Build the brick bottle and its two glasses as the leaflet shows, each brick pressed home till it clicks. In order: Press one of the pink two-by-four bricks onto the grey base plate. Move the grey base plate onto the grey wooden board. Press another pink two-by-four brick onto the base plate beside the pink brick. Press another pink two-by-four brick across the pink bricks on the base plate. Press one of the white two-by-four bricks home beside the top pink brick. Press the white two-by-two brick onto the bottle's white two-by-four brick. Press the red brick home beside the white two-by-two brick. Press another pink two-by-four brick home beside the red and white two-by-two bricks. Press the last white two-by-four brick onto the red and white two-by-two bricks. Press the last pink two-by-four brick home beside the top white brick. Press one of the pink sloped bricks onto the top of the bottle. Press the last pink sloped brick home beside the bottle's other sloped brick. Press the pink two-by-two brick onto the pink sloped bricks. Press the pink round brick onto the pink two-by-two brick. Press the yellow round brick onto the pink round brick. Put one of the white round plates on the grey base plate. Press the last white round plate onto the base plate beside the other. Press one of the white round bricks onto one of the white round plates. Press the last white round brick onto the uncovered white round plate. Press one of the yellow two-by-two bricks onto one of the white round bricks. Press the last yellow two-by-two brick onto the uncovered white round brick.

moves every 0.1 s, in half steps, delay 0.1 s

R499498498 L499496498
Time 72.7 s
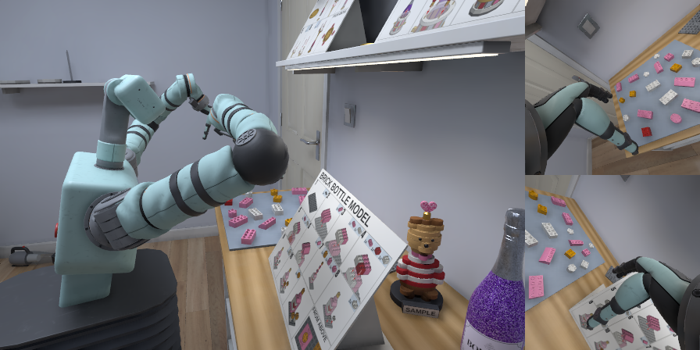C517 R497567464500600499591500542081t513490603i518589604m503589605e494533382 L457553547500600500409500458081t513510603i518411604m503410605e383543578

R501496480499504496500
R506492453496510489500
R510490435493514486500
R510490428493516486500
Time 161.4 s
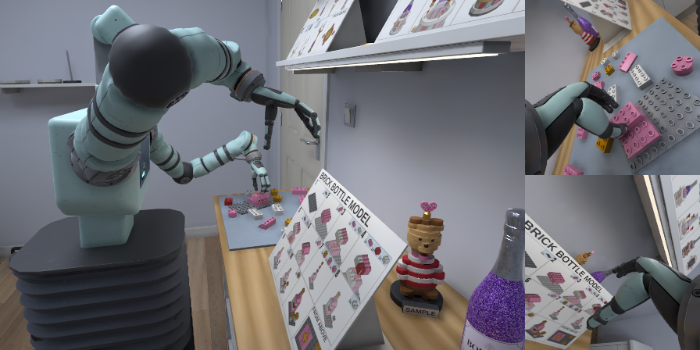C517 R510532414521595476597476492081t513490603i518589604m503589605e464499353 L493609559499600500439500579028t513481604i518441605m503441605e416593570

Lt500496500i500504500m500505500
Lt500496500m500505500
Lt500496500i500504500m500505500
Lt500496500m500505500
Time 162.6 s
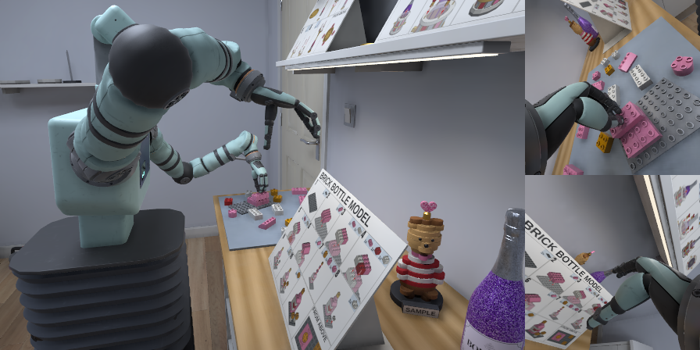C517 R510532414521595476597476492081t513490603i518589604m503589605e464499353 L493609559499600500439500579000t513468605i518454605m503458605e416593570

Lt500496498i500503499m500502499
Lt502483493i499511495m501506497
Lt504470483i498520489m501510494
Lt506463475i497525484m501513491
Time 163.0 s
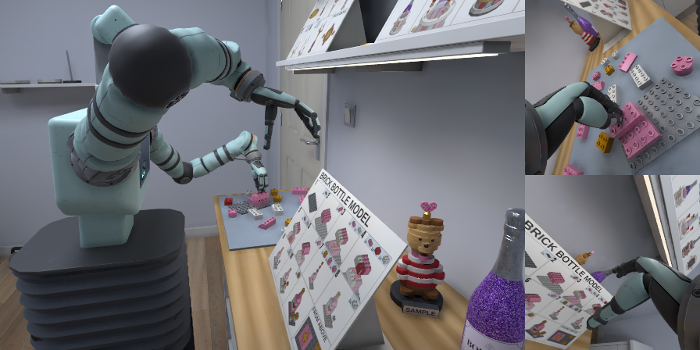C517 R510532414521595476597476492081t513490603i518589604m503589605e464499353 L493609559499600500439500579000t512463603i518458605m504460605e416593570

L497500499t507466476m501512492
L497504499t507469478
L499506498i498521486
L499506498
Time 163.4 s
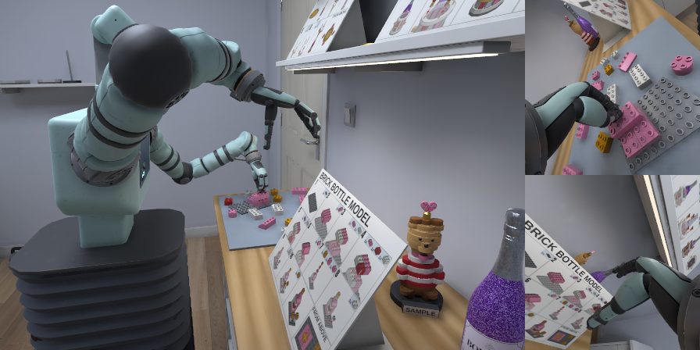C517 R510532414521595476597476492081t513490603i518589604m503589605e464499353 L493610559499600500439500579000t511458602i518461603m503460604e416594569

L497506499
L497510499t507470479i498520487m501511494
L497516499t506474483i498518489
L498518501t505478487i498515492m501510496e502514487
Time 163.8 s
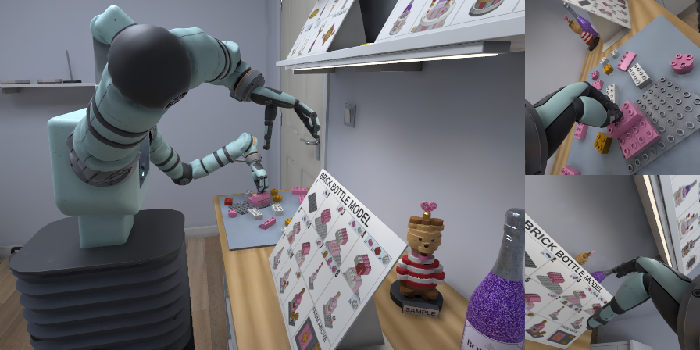C517 R510532414521595476597476492081t513490603i518589604m503589605e464499353 L494611558500600500439500579000t511458602i518461603m504461603e416594568

L496520501t504482490i499512494m501508497
L496520501t503486494i499509496m500506498
Lt504488494i499507496m501505498
Lt505486493
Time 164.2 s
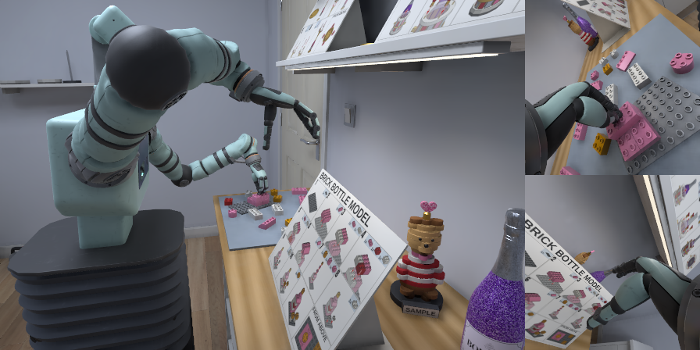C517 R510532413521595476597476492081t513490603i518589604m503589605e464499353 L493612558501600500439500579000t510460603i516462603m502462604e416595567

L499520504t505485493i501508496
Lt504484493i500509496m501506498
Lt503489496i500505498m500504499
Lt502494498i500502499m499502499
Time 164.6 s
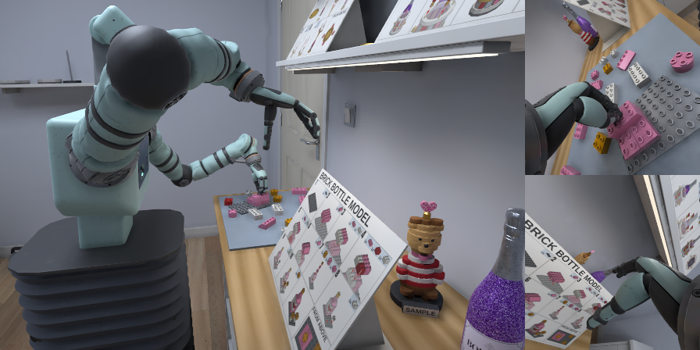C517 R510532414521595476597476492081t513490603i518589604m503589605e464499353 L494612559501600500439500579000t512461603i518462604m505462604e416595567

Lt502497499i500499500m499501500
L501520502i500499500
L501524502t503496499i499500500m500501500
Lt503494498i499501500
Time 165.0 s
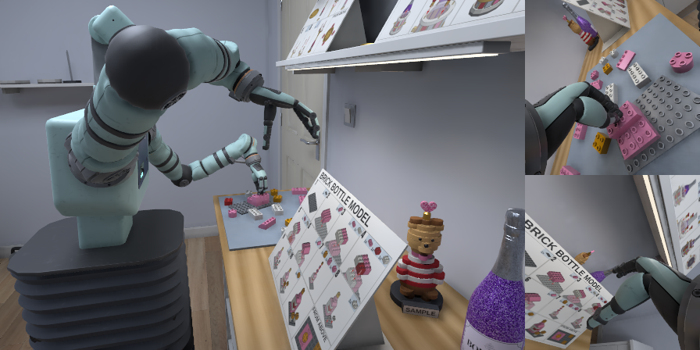C517 R510532414521595476597476492081t513490603i518589604m503589605e464499353 L493612558501600500439500579000t511461603i518462603m504462604e416595567

L501528502t503493498m500502500
Lt503492497i500502499m500502499
Lt503491497i500503499
Lt504490496i500503498m500503499
Lt504489495i499504498
Lt504488495
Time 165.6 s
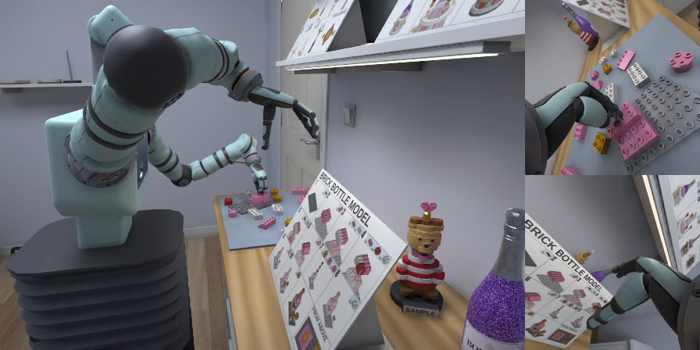C517 R510532413522595476597476492081t513490603i518589604m503589605e464499353 L493612558501600500439500579000t511461603i518462603m503463604e416595567

Lt504487494i499505497m501503498
Lt504486494
Lt504485493i499506497m501504498
Lt504485493i499507497
L500526500t503488495i500505498
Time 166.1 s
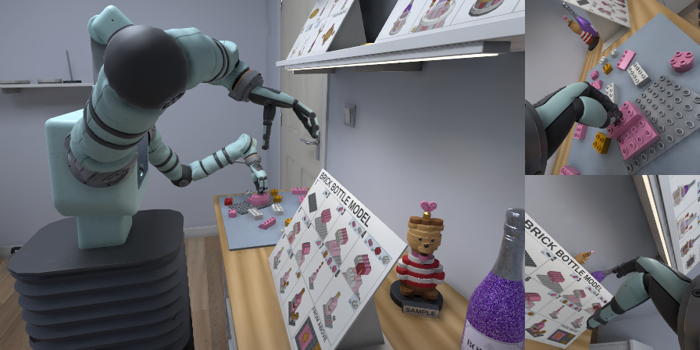C517 R510532414522595476597476492081t513490603i518589604m503589605e464499353 L493612558501600500439500579000t511461603i516462603m504462604e416596567

L500516500499500504500t503493497i501502499m499502499
L500506500t502497499i501499500m499501500
L500494500
L500484500
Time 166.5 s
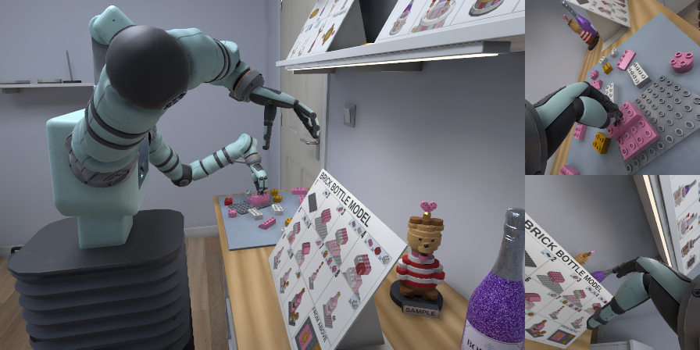C517 R510532414521595476597476492081t513490603i518589604m503589605e464499353 L493612558500600500438499579000t511461603i518461603m503462604e416595568

L498482501t503496499i500501500
Lt503495498i499503499
Lt503494498m501503499
Lt503493497i499504498m501503498
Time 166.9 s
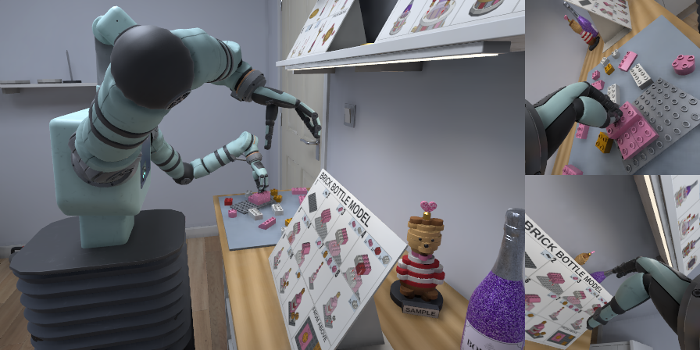C517 R511532414521595476597476492081t513490603i518589604m503589605e464499353 L494610558499600500438499579000t511460603i518460604m503461605e416594569

L499498498t503492497i499505498m500502498
Lt503491496
L502484495500504500500t502500500i500496501m500494501
L505466492500510500500t502523505i501475505m499476504
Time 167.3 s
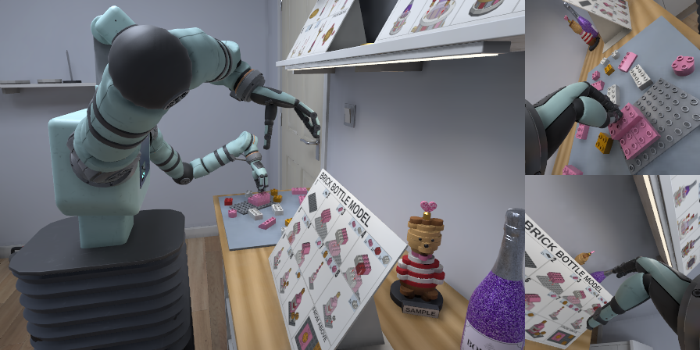C517 R511532414521595476597476492081t513490603i518589604m503589605e464499353 L494609558499600500439499579000t511460602i517461604m503460604e417593570

L515468482500516500500t501543503i502459502m499462502e535482502
L527480469500524500500t502544501i500466500m499466500
L536490459500528500500i499477497m501480498
L538496459499530498500m501488498
